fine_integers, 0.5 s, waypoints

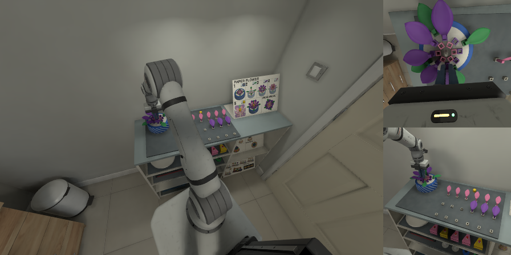R 673 -17 124, 3 0 -100, -21 -98 0, 7. Camera -8 109 724, 58 -35 -73, -51 -86 0
67254,-1701,12384,31214,-3370,430,688

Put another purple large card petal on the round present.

67303,-1679,11344,31176,-3365,550,2188
